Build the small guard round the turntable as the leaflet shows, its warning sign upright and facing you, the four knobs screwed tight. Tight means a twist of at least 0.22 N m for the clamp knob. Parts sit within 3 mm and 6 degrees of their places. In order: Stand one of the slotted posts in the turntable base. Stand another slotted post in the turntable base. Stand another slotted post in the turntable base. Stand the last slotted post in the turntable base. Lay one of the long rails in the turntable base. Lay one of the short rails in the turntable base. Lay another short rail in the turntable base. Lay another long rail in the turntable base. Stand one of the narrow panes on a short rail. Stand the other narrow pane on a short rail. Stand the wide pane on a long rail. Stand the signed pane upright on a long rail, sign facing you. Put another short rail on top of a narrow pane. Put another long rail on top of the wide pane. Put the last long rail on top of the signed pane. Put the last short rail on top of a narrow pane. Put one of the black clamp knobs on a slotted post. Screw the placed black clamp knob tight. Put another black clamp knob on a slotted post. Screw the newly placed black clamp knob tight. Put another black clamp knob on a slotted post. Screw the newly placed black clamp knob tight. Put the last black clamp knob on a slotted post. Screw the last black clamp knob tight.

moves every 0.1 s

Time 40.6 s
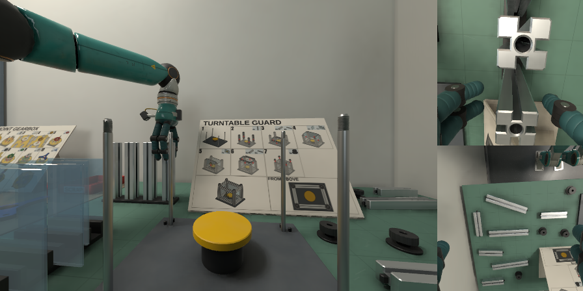C499 R613435267500600500400500510126t500425646i512574647m488574647e608413202 L462506360500600500510500600061t500542646i512464647m488464647e417456301 E506500

Lt500498499i500505499m500505499
L500502500t500489498i500511498m500511498
Lt500496499i500502499m500502499
Lt500498500i500497500m500497500
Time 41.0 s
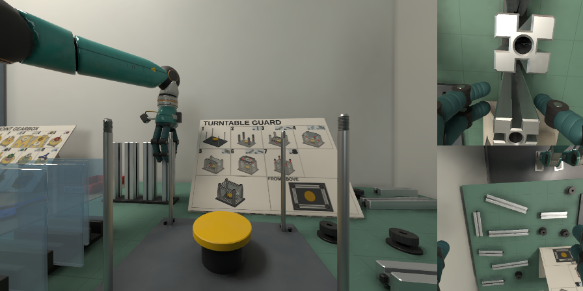C499 R613435267500600500400500510126t500425646i512574647m488574647e608413202 L462507360500600500510500600044t500533645i512472646m488472646e417456301 E506500

Lt500498501i500502501m500502501
L501500501t500496501
L502500502i500504500m500504500
Lt500495500i500505500m500505500
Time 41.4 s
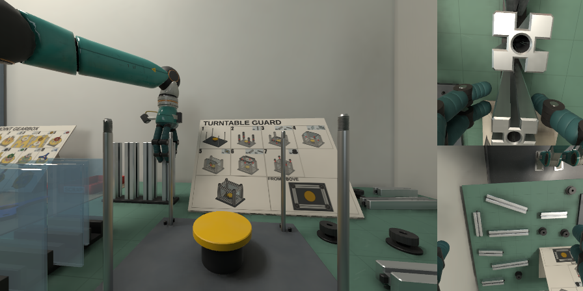C499 R613435267500600500400500510126t500425646i512574647m488574647e608413202 L462508360500600500509500600041t500531646i512472646m488472646e417457301 E506500

Lt500494500i500505500m500505500
Lt500494500
Lt500494500i500505500m500505500
Lt500494500i500505500m500505500
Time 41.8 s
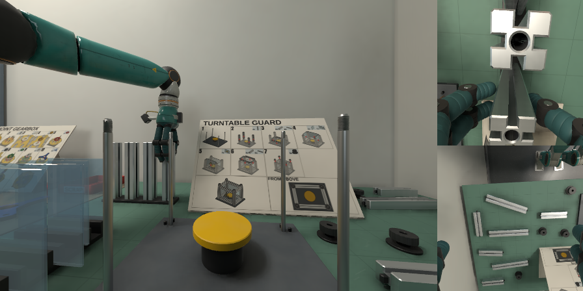C499 R613435267500600500400500510126t500425646i512574647m488574647e608413202 L463507361500600500510500600029t500524646i512478646m488478646e418456301 E506500

Lt500494500i500505500m500505500
Lt500495498i500503499m500503499
Lt500485494i500511496m500511496
Lt500480492i500515495m500515495
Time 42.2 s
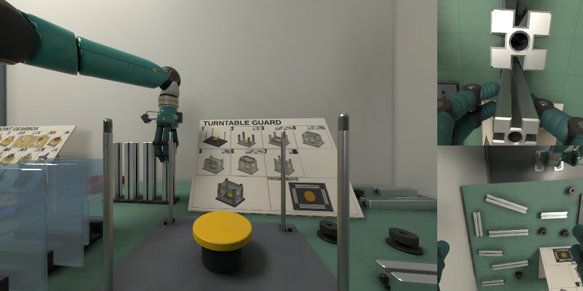C499 R613435267500600500400500510126t500425646i512574647m488574647e608413202 L463508360500600500510500600020t500519645i512481646m488481646e417457301 E506500

L500499500
Lt500483493
Lm500514495
hold
L500498501
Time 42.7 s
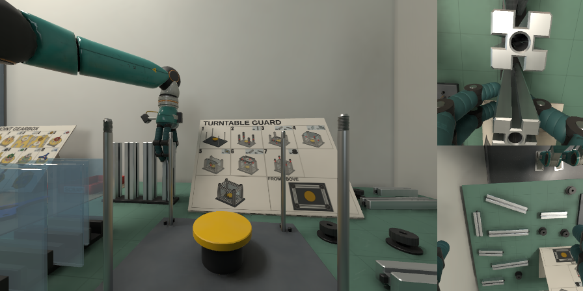C499 R613435267500600500400500510126t500425646i512574647m488574647e608413202 L463508360500600500510500600017t500517645i512483646m488482646e417457301 E506500

hold
hold
hold
L500498500
L500496500
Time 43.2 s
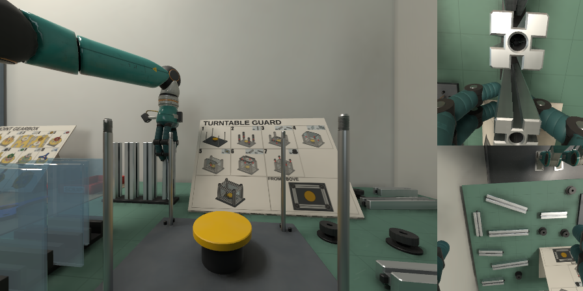C499 R613435267500600500400500510126t500425646i512574647m488574647e608413202 L463507361500600500510500600017t500517645i512483646m488483646e418456301 E506500

L501494500
L501494500
L500494500
L500493500t500483492i500514495m500514495
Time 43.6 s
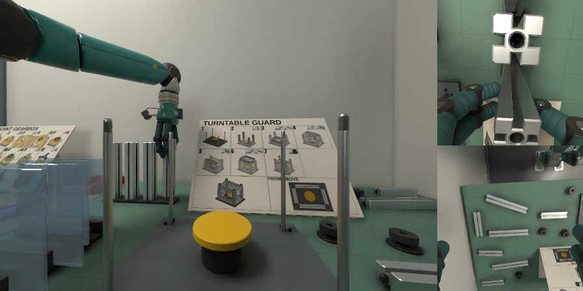C499 R613435267500600500400500510126t500425646i512574647m488574647e608413202 L463504361500600500510500600017t500517645i512483646m488483646e418455301 E506500

L500493500t500481491i500516494m500516494
L501493500t500478489i500518493m500518493
L501494500t500477488i500518492m500519492
L500494500
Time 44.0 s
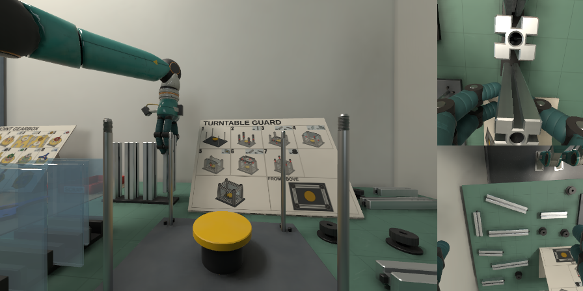C499 R613435267500600500400500510126t500425646i512574647m488574647e608413202 L463502361500600500510500600016t500517645i512483646m488483646e419454301 E506500

L499494500
L500494500
L500495499
L500494500
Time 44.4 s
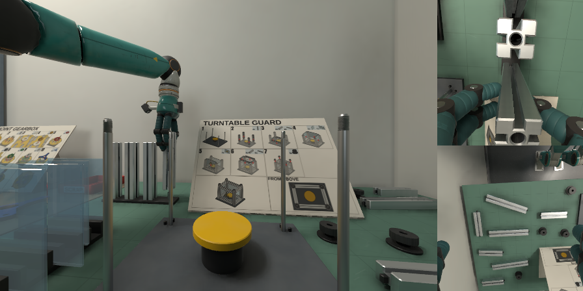C499 R613435267500600500400500510126t500425646i512574647m488574647e608413202 L463499360500600500510500600016t500517645i512484646m488483646e419453301 E506500

L500493500
L500494500
L500495500
L500494501
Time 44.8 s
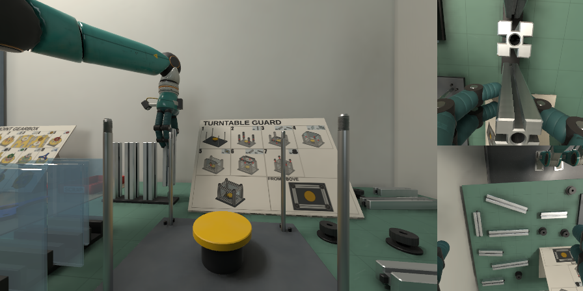C499 R613435267500600500400500510126t500425646i512574647m488574647e608413202 L463497361501600500510500600016t500517645i512484646m488483646e420452301 E506500

L500495501
L500497500
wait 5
L500500500
hold
hold
hold
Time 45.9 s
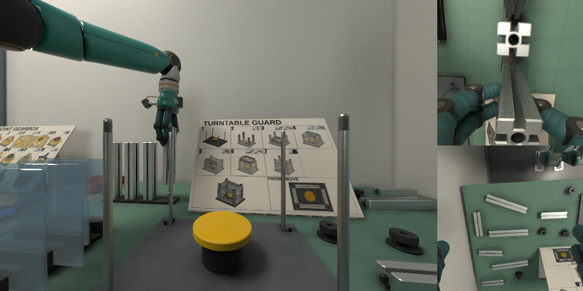C499 R613435267500600500400500510126t500425646i512574647m488574647e608413202 L463496361500600500510500600016t500517645i512484646m488483646e420451301 E506500

L500495499
L500490497
L500484496
L501480495
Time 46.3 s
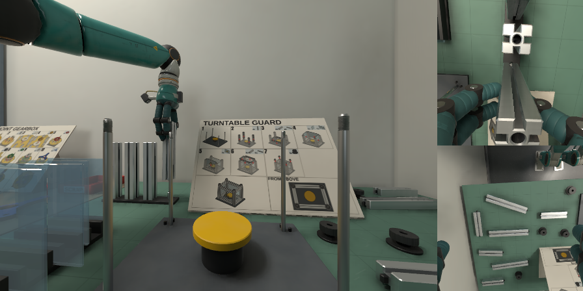C499 R613435267500600500400500510126t500425646i512574647m488574647e608413202 L463491360500600500510500600016t500517645i512484646m488483646e420450300 E506500

L501475494501500500500
L503470492
L507466489501500500500
L513464486501500499500
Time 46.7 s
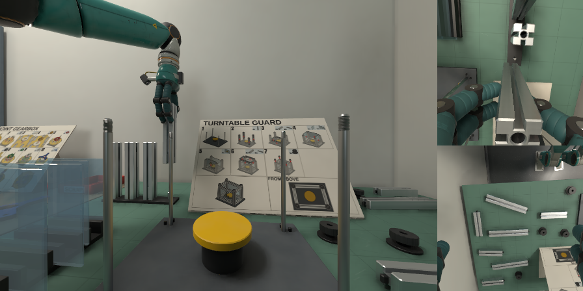C500 R611439267500600500400500510126t500425646i512574647m488574647e606417202 L464481356501600502510498600016t500517645i512484646m488483646e420447299 E506500

L519468484e510477493
L524473484e514477493
L529478483e517482495
L534481481e519481494
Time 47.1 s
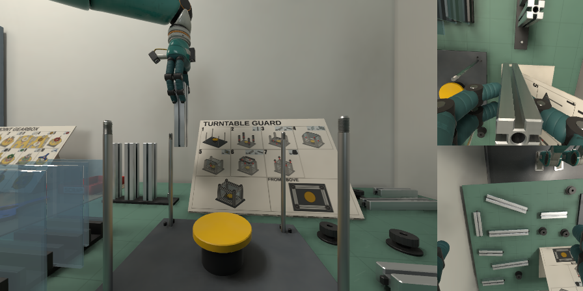C500 R613435268500600500400500510126t500425646i512574647m488574647e608413203 L475467351502600502509497600016t500517645i512484646m488483646e427435297 E506500

L535485480e520484495
L536480479501500500500e522484494
L536484480
L536483481
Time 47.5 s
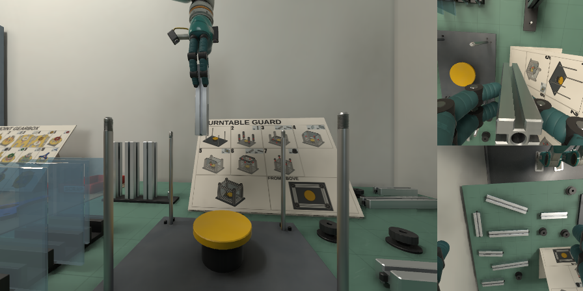C499 R613435267500600500400500510126t500425646i512574647m488574647e608413202 L492459340501600503509497600016t500517645i512484646m488483646e437428294 E506500

L536483479
L536488478
L537492478
L538495478
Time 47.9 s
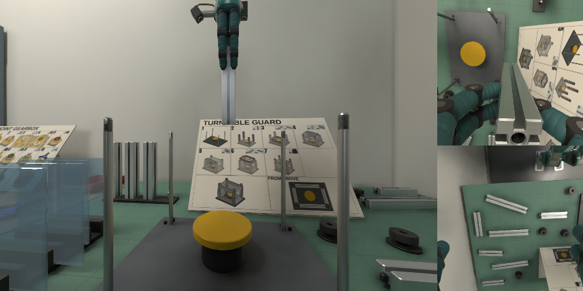C499 R613435267500600500400500510126t500425646i512574647m488574647e608413202 L508454330501600503509497600016t500517645i512484646m488483646e448425291 E506500

L537499477
L536502477
L533502479
L530501483
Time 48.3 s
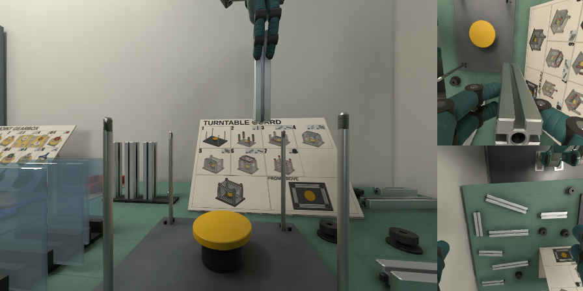C499 R613435267500600500400500510126t500425646i512574647m488574647e608413202 L524455320501600503509497600016t500517645i512484646m488483646e459424289 E506500

L524501486
L518502489
L510505494
L504508497
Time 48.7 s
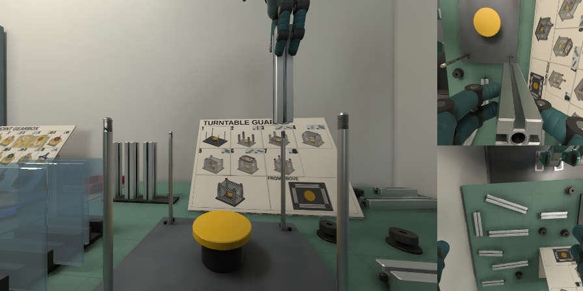C499 R613435267500600500400500510126t500425646i512574647m488574647e607413202 L530457316501600503509497600016t500517645i512484646m488483646e466424287 E506500

hold
hold
hold
L500500500
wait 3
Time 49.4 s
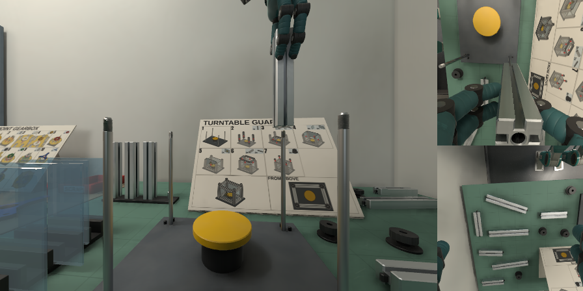C499 R613435267500600500400500510126t500425646i512574647m488574647e608413202 L530458316501600503509497600016t500517645i512484646m488483646e465424287 E506500

L500500501
L500501502
L500504502500499499500
L501505502
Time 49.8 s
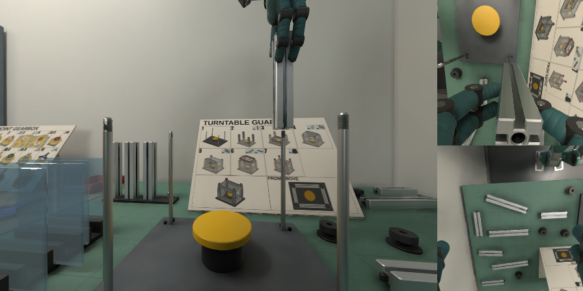C499 R613435267500600500400500510126t500425646i512574647m488574647e608413202 L530459317502600503509497600016t500517645i512484646m488483646e465425288 E506500

L501505501500500500500
L501505500
L500505500
L499505501
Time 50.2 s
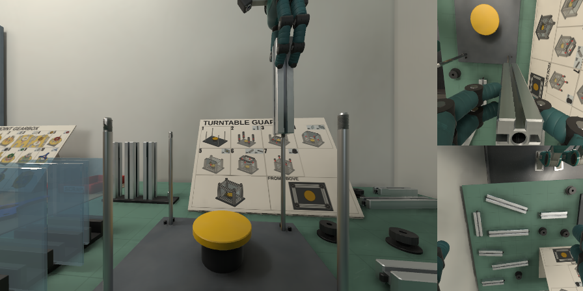C499 R613435267500600500400500510126t500425646i512574647m488574647e607413202 L531461317502600503509497600016t500517645i512484645m488483646e464426289 E506500

L499505500
L500505500
L500504500
L500504500
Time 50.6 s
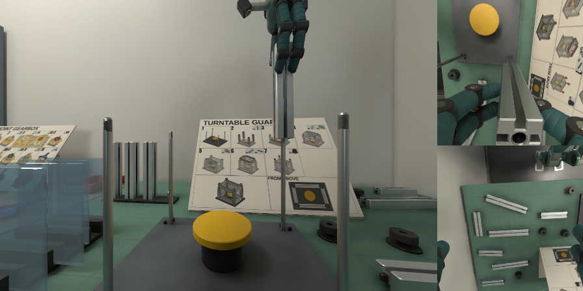C499 R613435267500600500400500510126t500425646i512574647m488574647e608413202 L531463317502600502509497600016t500517645i512484645m488484646e463427290 E506500

L500505500
L500505500
L500505500
L499505500
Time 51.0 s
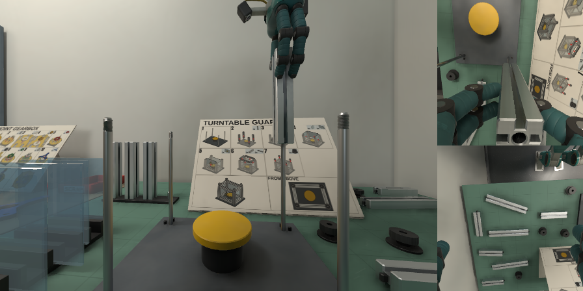C499 R613435267500600500400500510126t500425646i512574647m488574647e608413202 L531466317502600502509497600016t500517645i512484645m488484646e463427290 E506500

L499505500
L500504500
L500503500
L500502500
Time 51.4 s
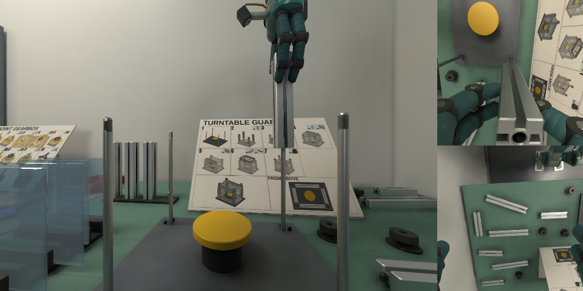C499 R613435267500600500400500510126t500425646i512574647m488574647e608413202 L530468317502600502509497600016t500517645i512484645m488484645e462428291 E506500

L500501500
hold
hold
L500501500
L500503500
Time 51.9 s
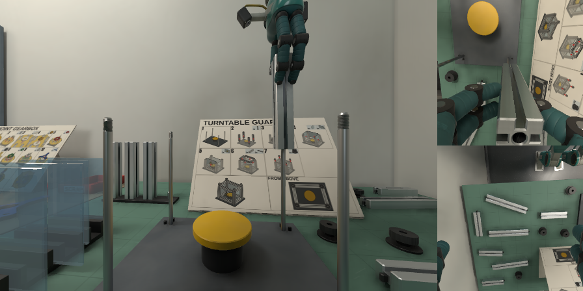C499 R613435267500600500400500510126t500425646i512574647m488574647e608413202 L531468317502600502509497600016t500517645i512484645m488484645e462428291 E506500

L500505500
L500506500i500517493m500517493
L500506499
L499506499
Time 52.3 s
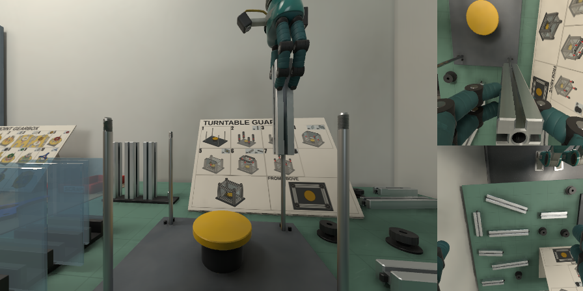C499 R613435267500600500400500510126t500425646i512574647m488574647e608413202 L531471317502600503509497600016t500517645i512484646m488483646e461429292 E506500

L499505500
L500505500
L500505500
L500505500
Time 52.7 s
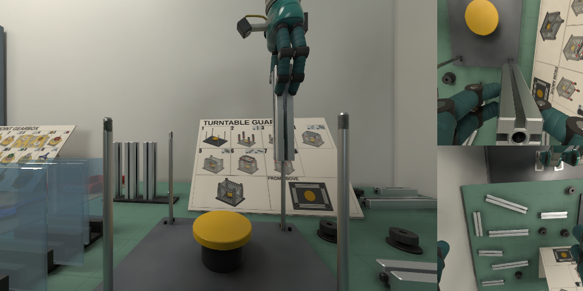C499 R613435267500600500400500510126t500425646i512574647m488574647e608413202 L530474317502600503509497600016t500517645i512484646m488483646e460430293 E506500

L500505500
L500505500
L500505500
L500505500
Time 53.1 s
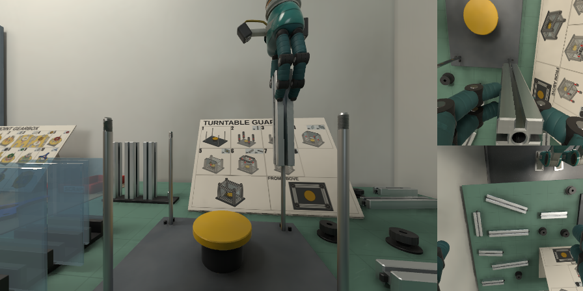C499 R613435267500600500400500510126t500425646i512574647m488574647e608413202 L531476317502600503509497600016t500517645i512484646m488483646e460431293 E506500

L499505500
L499505500
L500505500
L500506500
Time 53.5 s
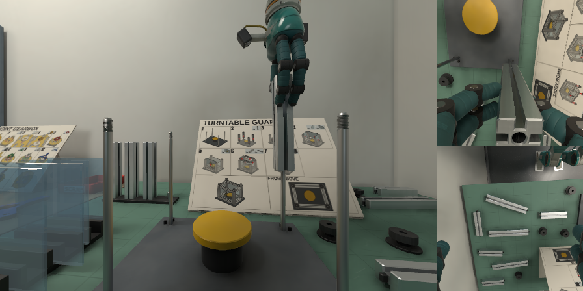C499 R613435267500600500400500510126t500425646i512574647m488574647e607413202 L531478317502600503509497600016t500517645i512484646m488483646e459432294 E506500

L500506500
L500505500
L500505500
L500505500
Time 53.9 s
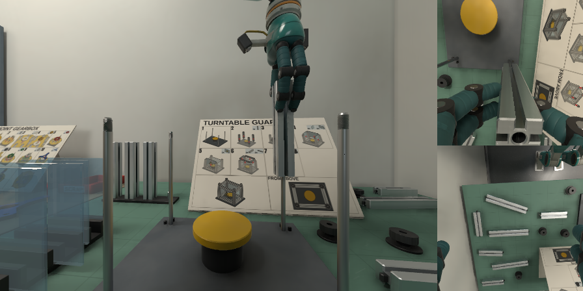C499 R613435267500600500400500510126t500425646i512574647m488574647e608413202 L531481317502600503509497600016t500517645i512484646m488483646e459433295 E506500

L500505500
L500505500
L500505500
L500505501
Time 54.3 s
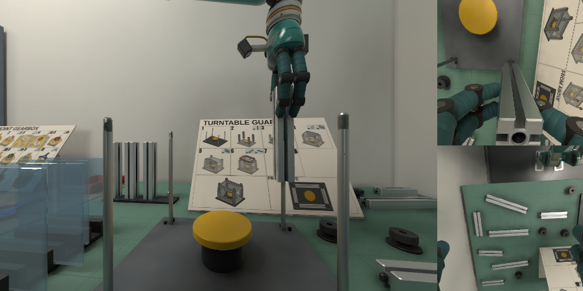C499 R613435267500600500400500510126t500425646i512574647m488574647e608413202 L531483317502600503509497600016t500517645i512484646m488483646e458434295 E506500

L500505501
L500506500
L499506500
L499505500
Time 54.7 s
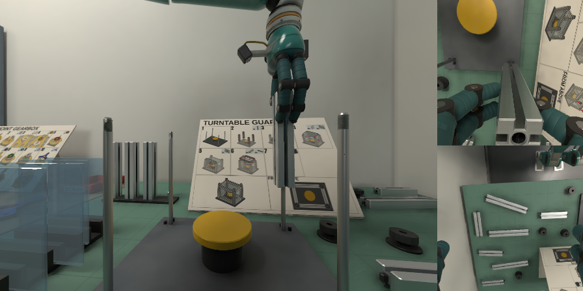C499 R613435267500600500400500510126t500425646i512574647m488574647e608413202 L531486317502600503509497600016t500517645i512484646m488483646e458435296 E506500

L500505500e499500500
L500506500e499500500
L500506500e499500500
L500506501
